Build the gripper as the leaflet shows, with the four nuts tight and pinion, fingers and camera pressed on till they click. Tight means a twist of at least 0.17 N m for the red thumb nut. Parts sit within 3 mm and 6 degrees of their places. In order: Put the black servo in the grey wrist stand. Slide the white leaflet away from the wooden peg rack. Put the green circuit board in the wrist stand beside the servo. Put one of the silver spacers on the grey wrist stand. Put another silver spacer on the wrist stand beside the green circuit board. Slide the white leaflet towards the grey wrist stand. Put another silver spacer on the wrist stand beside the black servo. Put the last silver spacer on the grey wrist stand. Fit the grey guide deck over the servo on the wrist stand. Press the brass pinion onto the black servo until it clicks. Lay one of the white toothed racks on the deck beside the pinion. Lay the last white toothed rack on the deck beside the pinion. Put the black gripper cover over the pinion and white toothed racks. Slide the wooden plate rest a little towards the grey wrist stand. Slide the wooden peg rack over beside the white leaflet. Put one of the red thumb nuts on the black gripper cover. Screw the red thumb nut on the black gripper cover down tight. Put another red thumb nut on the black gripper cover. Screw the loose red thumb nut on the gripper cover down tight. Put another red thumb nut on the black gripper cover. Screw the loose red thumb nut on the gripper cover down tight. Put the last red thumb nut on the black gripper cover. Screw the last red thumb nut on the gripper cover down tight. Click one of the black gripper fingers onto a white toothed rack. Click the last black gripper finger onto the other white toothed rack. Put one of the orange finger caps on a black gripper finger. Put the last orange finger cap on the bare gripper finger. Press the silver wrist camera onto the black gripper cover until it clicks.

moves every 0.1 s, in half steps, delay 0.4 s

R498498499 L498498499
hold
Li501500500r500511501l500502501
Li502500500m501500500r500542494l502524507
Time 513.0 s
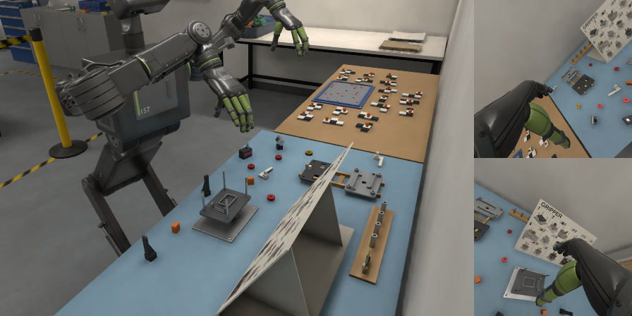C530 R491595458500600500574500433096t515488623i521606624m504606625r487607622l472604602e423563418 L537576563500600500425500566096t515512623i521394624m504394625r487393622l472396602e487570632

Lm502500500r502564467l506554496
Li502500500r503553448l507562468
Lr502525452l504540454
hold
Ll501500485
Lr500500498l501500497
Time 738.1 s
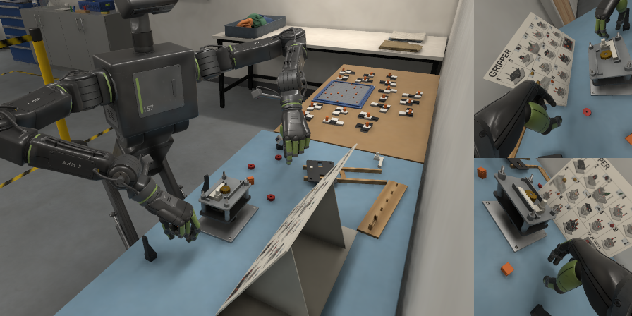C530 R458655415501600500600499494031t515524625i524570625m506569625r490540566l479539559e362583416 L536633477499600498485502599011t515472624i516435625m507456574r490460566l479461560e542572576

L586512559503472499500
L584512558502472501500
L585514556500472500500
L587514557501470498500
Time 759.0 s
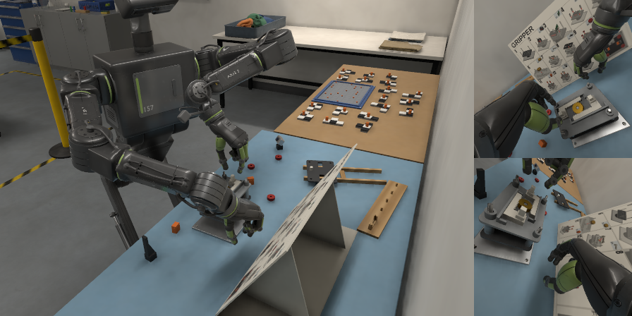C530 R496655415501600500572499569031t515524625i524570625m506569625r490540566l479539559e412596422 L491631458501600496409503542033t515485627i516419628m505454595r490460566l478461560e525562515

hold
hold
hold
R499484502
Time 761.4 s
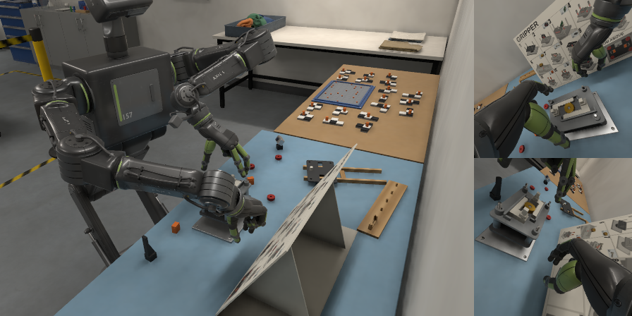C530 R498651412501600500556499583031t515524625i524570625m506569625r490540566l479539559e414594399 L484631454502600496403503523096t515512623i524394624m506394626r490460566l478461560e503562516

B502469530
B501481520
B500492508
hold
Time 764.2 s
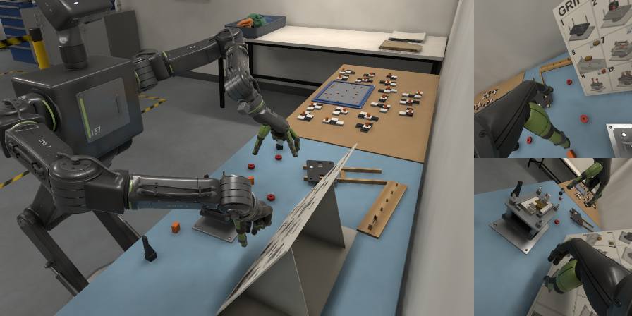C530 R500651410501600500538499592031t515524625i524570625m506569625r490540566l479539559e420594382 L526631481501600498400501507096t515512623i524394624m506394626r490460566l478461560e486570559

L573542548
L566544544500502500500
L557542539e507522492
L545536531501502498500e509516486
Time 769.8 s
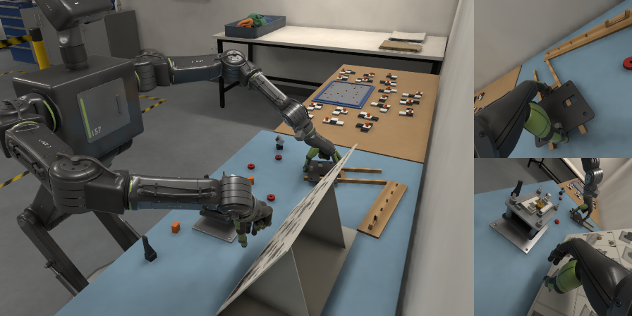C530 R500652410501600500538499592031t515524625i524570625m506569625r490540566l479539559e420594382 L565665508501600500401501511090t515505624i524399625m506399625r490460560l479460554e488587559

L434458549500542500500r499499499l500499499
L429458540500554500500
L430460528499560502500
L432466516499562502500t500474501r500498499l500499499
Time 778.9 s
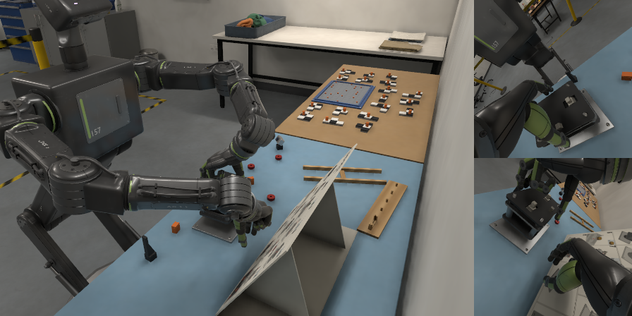C530 R500652410501600500538499592031t515524625i524570625m506569625r490540566l479539559e420594382 L486639449500600499589500454096t515512623i524394624m506393625r490459563l478461557e487581505

L430478568500458500500m500503500r500501501e519480607
L439482581499446502500e513484626
L454484586499440502500e502486633
L470486587499438502500
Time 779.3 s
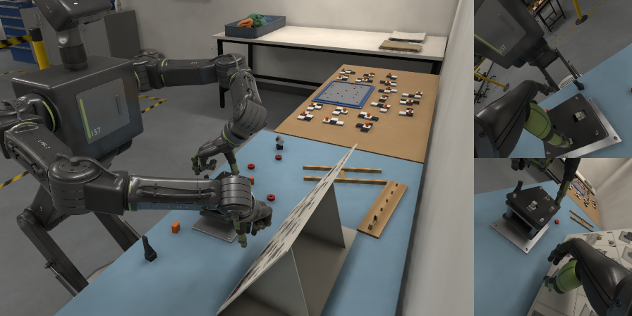C530 R500651410501600501538499592031t515524625i524570625m506569625r490540566l479539559e420594382 L477632456501600499593499464096t515510623i524396625m506395625r490459565l478461559e490576516

L488490586501438503500
L502492587501438503500
L515494586499438502500
L523496587500438500500e436512629
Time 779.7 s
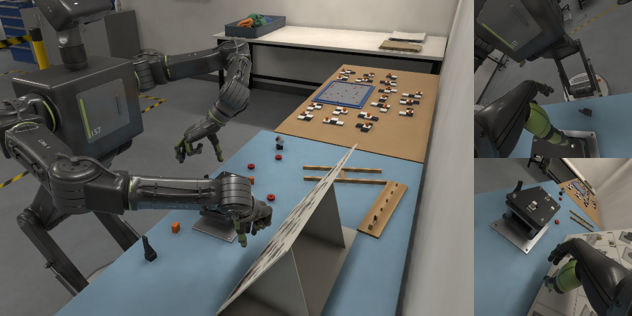C530 R500651410501600500538499592031t515524625i524570625m506569625r490540566l479539559e420594382 L466629473501600499600499506096t515509624i524397625m506397625r490460566l478461559e491573545

L531496587502438501500
L542496587502440501500
L551500585500440500500
L558502583500440500500
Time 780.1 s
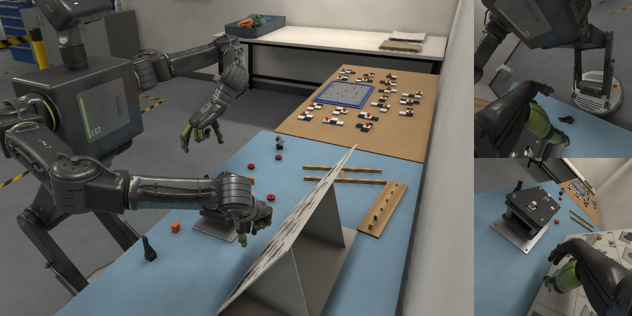C530 R500651410501600500538499592031t515524625i524570625m506569625r490540566l479539559e420594382 L469628493501600499586500551096t515509624i524397625m506397625r490460566l478461559e479576575

L561504578502440501500
L566506571502440501500
L566508563503440499500
L566508556503440499500
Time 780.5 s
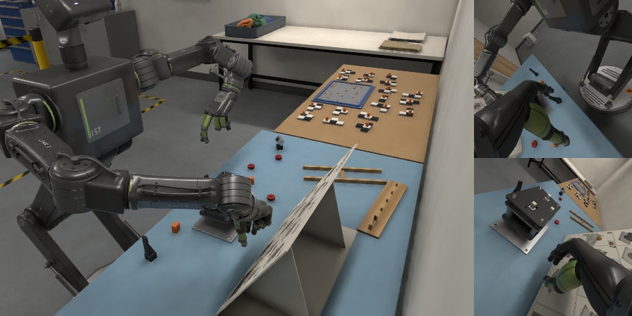C530 R500651410501600500538499592031t515524625i524570625m506569625r490540566l479539559e420594382 L480628512500600499553501585096t515509624i524397625m506397625r490460566l478461559e461584596

L568508551501440498500
L569510547501440498500
L570512543500440500500
L573512540500438500500
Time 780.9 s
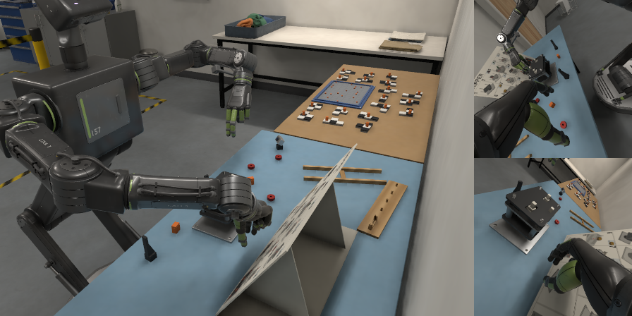C530 R500651410501600500538499592031t515524625i524570625m506569625r490540566l479539559e420594382 L495631527500600500510500600096t515509624i524397625m506397625r490460566l478461559e449589604

L577514537501442498500
L578514531501450498500
L572512525501460498500
L559510519501472498500
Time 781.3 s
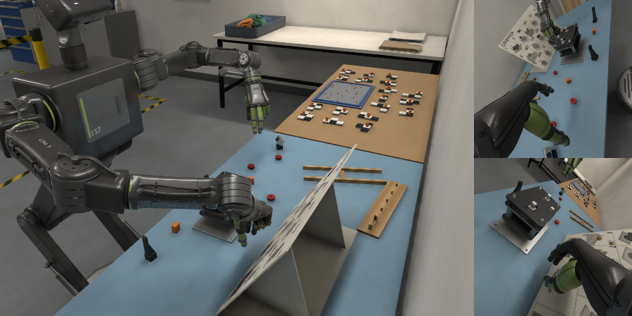C530 R500651410501600500538499592031t515524625i524570625m506569625r490540566l479539559e420594382 L511634537499600499463500593096t515509624i524397625m506397625r490460566l478461559e445590605

L544508514501482498500
L532506510501488498500
L523502505501494498500
L514500502501498498500
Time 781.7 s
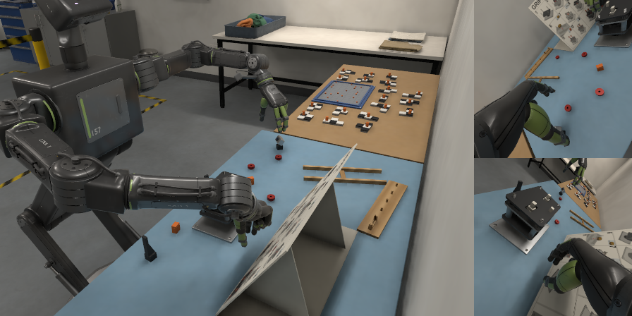C530 R500651410501600500538499592031t515524625i524570625m506569625r490540566l479539559e420594382 L527637544500600499436500577096t515509624i524397625m506397625r490460566l478461559e450588603

L508500500
L506500502500498500500
L504500501
hold
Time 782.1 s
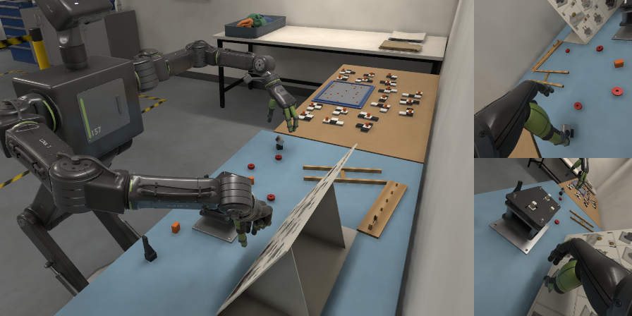C530 R500651410501600500538499592031t515524625i524570625m506569625r490540566l479539559e420594382 L533638546500600499432501573096t515509624i524397625m506397625r490460566l478461559e453588602

hold
hold
hold
hold
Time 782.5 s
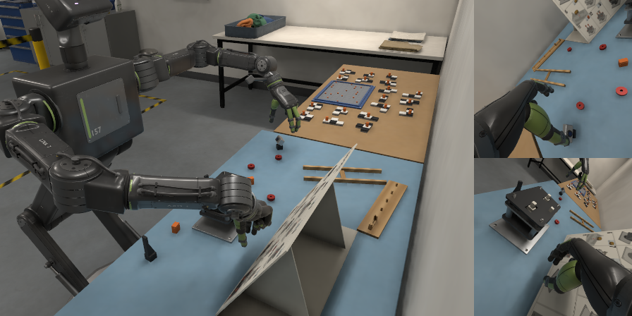C530 R500651410501600500538499592031t515524625i524570625m506569625r490540566l479539559e420594382 L534639546500600499431500573096t515509624i524397625m506397625r490460566l478461559e454588601

L497496497
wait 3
R498486499
R497472501
R497466501
R497470501
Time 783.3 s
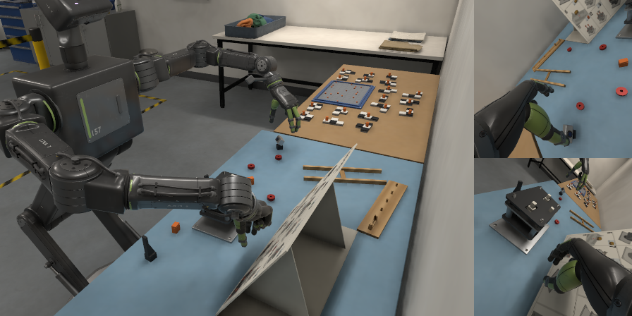C530 R500651410501600500538499592031t515524625i524570625m506569625r490540566l479539559e420594382 L534639546500600499431501573096t515509624i524397625m506397625r490460566l478461559e454588601

R498476499
R498482499
hold
hold
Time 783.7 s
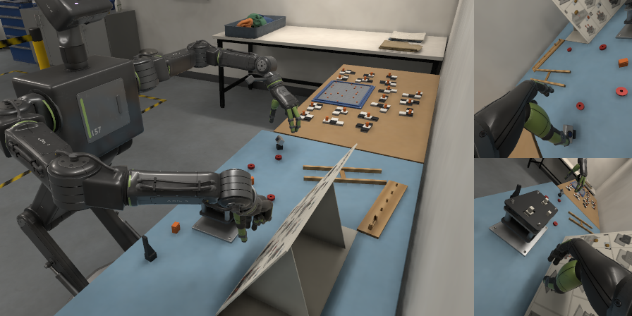C530 R500646411501600500538500592031t515524625i524570625m506569625r490540566l479539559e420591382 L534639546500600499431501573096t515509624i524397625m506397625r490460566l478461559e454588601

hold
hold
hold
R496500499
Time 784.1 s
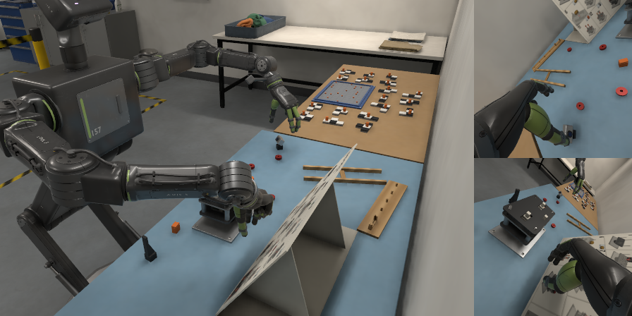C530 R500644411501600500538499592031t515524625i524570625m506569625r490540566l479539559e420590382 L534639546500600499431501573096t515509624i524397625m506397625r490460566l478461559e454588601

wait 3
B501503496
B503511486
B506523472
B510534459
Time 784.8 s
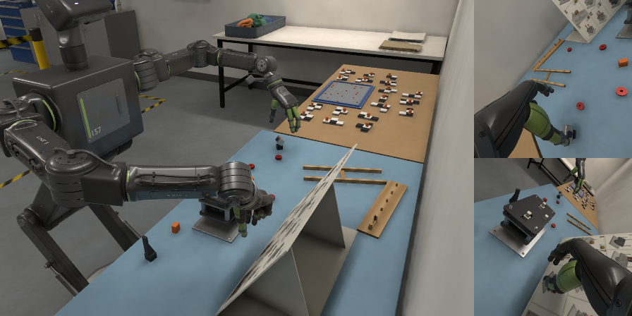C530 R500644411501600500538499592031t515524625i524570625m506569625r490540566l479539559e420590382 L534639546500600499431501573096t515509624i524397625m506397625r490460566l478461559e454588601

L505504506500500500500 B514542448
B516548440
B517551436
B517551436
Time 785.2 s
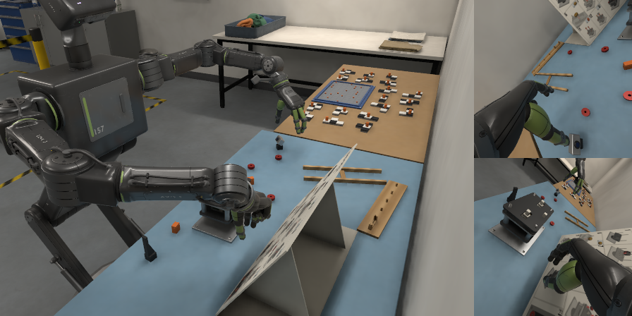C530 R500644407501600501546499589031t515524625i524570625m506569625r490540566l479539559e418591386 L544638540500600500437501578096t515509624i524397625m506397625r490460566l478461559e469588601

B516548439
B514543446
B511534457
B507524470
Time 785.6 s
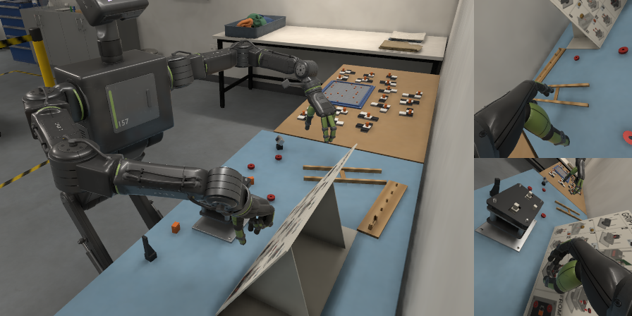C530 R501644402501600500561500579031t515524625i524570625m506569625r490540566l479539559e415591395 L569639523500600499453500588096t515509624i524397625m506397625r490460566l478461559e506588597

B503512485
hold
hold
hold
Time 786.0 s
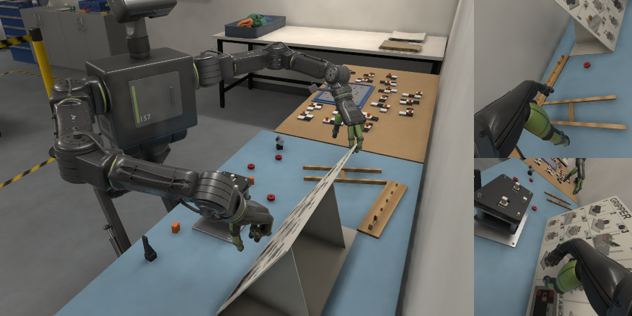C530 R500644397501600500572500570031t515524625i524570625m506569625r490540566l479539559e413591402 L584639508500600500466500594096t515509624i524397625m506397625r490460566l478461559e531588591

hold
hold
hold
hold
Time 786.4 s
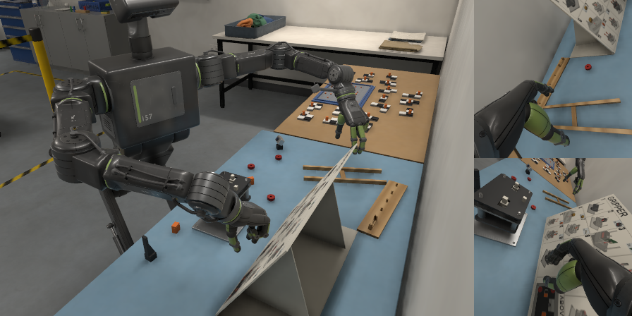C530 R498644396501600500572499569031t515524625i524570625m506569625r490540566l479539559e413590402 L583638507501600500466501594096t515509624i524397625m506397625r490460566l478461559e532588590

hold
hold
L498500499
L499510497500506500500
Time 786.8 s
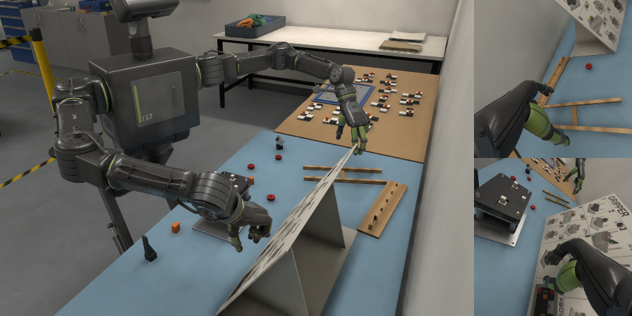C530 R499644397501600500572500569031t515524625i524570625m506569625r490540566l479539559e414590403 L584639508500600500466500594096t515509624i524397625m506397625r490460566l478461559e532588590

L500520494500516500500
L498534493500528500500
L497544495500536500500
L497546497501536498500
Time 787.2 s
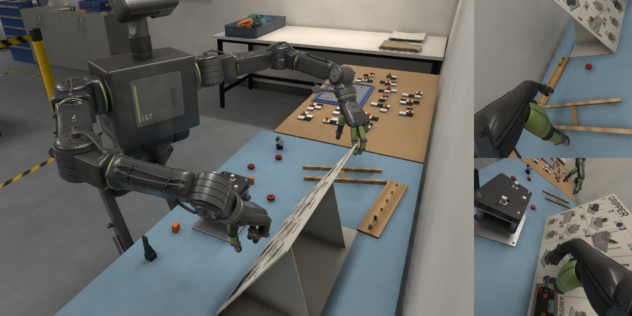C530 R499644397501600500572499569031t515524625i524570625m506569625r490540566l479539559e414590403 L584640507500600500468500595096t515509624i524397625m506397625r490460566l478461559e533588590

L497540497499532497500
L498532499498526499500
L497524501500520500500
L496518499500514500500
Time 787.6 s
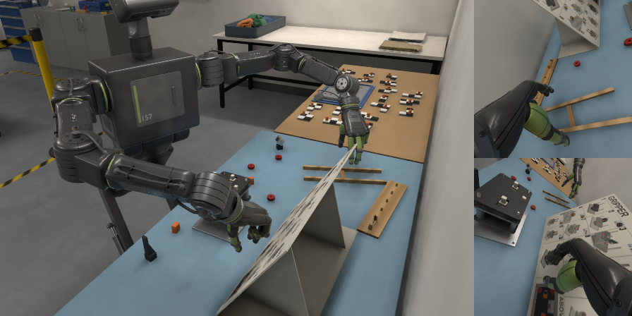C530 R499644397501600500572499569031t515524625i524570625m506569625r490540566l479539559e414590403 L585649506500600500491500600096t515509624i524397625m506397625r490460566l478461559e536588585

L496514499500510500500
L498508499
L497502501
L497500501501500498500
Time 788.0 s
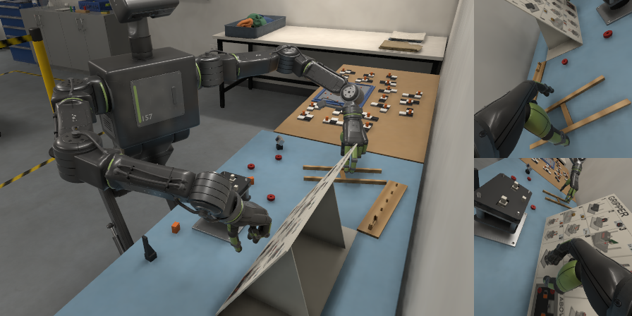C530 R499644397501600500572499569031t515524625i524570625m506569625r490540566l479539559e413590403 L585656506500600499507501600096t515509624i524397625m506397625r490460566l478461559e538588580

hold
hold
hold
hold
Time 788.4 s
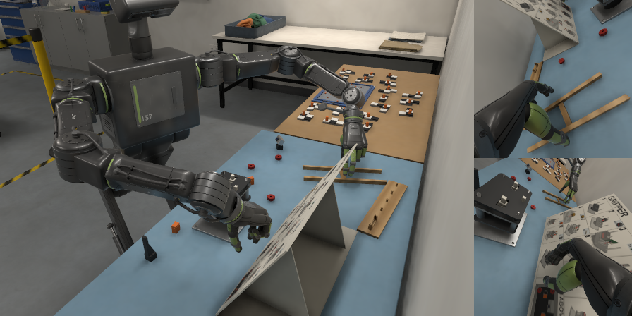C530 R499644397501600500572499569031t515524625i524570625m506569625r490540566l479539559e413590403 L585658506501600500510500600096t515509624i524397625m506397625r490460566l478461559e539589580

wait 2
L496506501
L496516501
L496524499
L494528498
L494526500
L494520500
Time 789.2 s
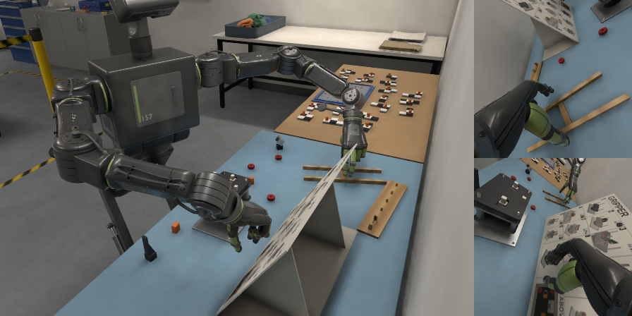C530 R499644397501600500572499569031t515524625i524570625m506569625r490540566l479539559e413590403 L584659506501600500510500600096t515509624i524397625m506397625r490460566l478461559e539589579

hold
L498500499
hold
Lt500492501i500505500m500505500
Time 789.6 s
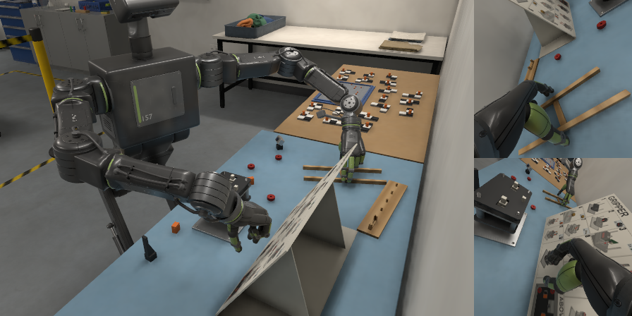C530 R499644397501600500572499569031t515524625i524570625m506569625r490540566l479539559e413590403 L584665506501600500510500600096t515509624i524397625m506397625r490460566l478461559e540590578

hold
Li500505500m500505500
Lt500495500i500505500m500505500
Lt500496500i500506500m500505500
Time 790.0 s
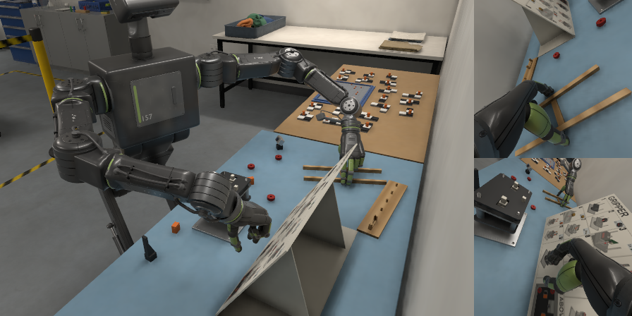C530 R499644397501600500572499569031t515524625i524570625m506569625r490540566l479539559e413590403 L584666505501600500510500600095t515508624i524398625m506397625r490460566l478461559e540590578

Lt500496500i500505500m500505500
Lt500501500i500499500m500505500
Lt500497500i500502500m500501500
Lt500491501i500505501m500503500r500500499l501500499
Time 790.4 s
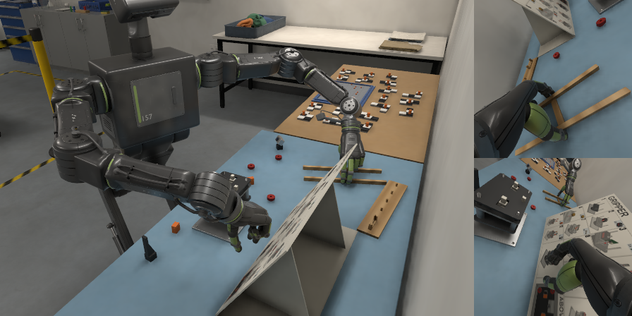C530 R499644397501600500572499569031t515524625i524570625m506569625r490540566l479539559e413590403 L584666505501600500510500600080t515500624i524405625m506404625r490460566l478461559e540590578

Lt500484501i500508501m500505500r500500497l501500497
Lt500483501i499508501m500507500
Lr500500497
Lt501485500r500500497l501500498
Ll501499498
Lr500500497l500499498
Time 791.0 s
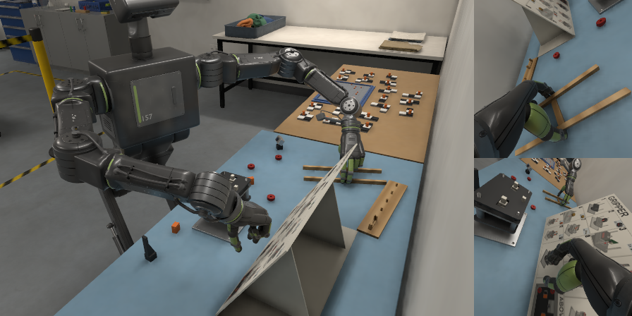C530 R499644397501600500572499569031t515524625i524570625m506569625r490540566l479539559e413590403 L584666505501600500510500600077t515499625i524406625m506406625r490460564l479461557e540590578

L493496502r500500497l500500498
L488494505
L487492502500506500500r500499497l500499498
L487494494500514500500
L487496488500520500500
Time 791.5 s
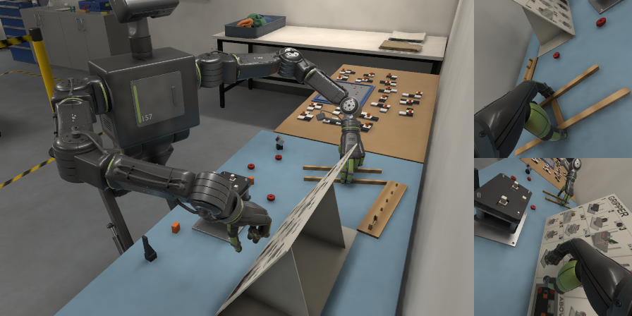C530 R499644397501600500572499569031t515524625i524570625m506569625r490540566l479539559e413590403 L584666505501600500510500600077t515498624i523406625m506406625r490460560l479460554e540590578

L486496485500526500500r499499499l500499499
L484496484500530500500e513496471
L483496482500530500500
L484496484500526500500r500498499
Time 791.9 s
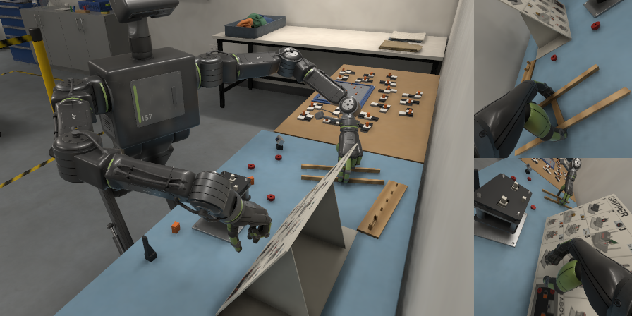C530 R499644397501600500572499569031t515524625i524570625m506569625r490540566l479539559e413590403 L582666505501600500517500599077t515498624i523406625m506406625r490459557l479459552e540590577

L485498487500524500500
L490498491500516500500
L495500496
L496500501500502500500
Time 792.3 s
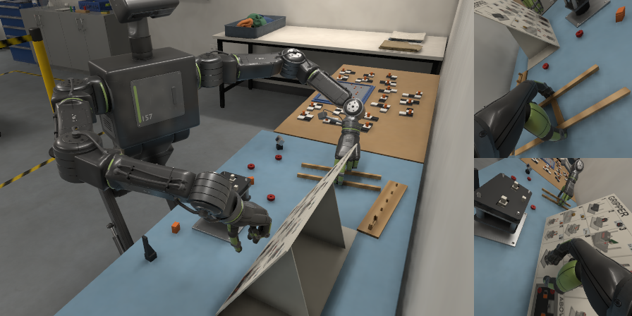C530 R499644397501600500572499569031t515524625i524570625m506569625r490540566l479539559e413590403 L579665501501600499538500593077t515498624i523406625m506406625r490458556l478458551e542590571

L497498501
hold
hold
Lt500489501i500506501m500506500
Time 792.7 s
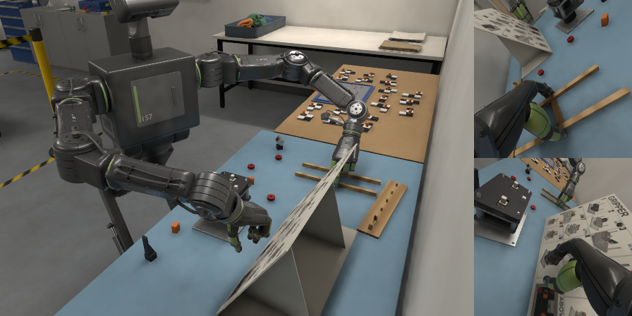C530 R499644397501600500572499569031t515524625i524570625m506569625r490540566l479539559e413590403 L577666500500600500546500589077t515498624i523406625m506406625r490457556l478458551e543591569

Lt500496500i500502500m500502500
Lt500501500i500499500m500499500
Lt500503500i500497500m500497500
Lt500505500i500495500m500495500
Lt500509500i500492500m500491500r500502504l501502502
Li500495500m500494500r500501503l500501503
Lt500504500m500497500r500502507l501502506
L497496501r500500504
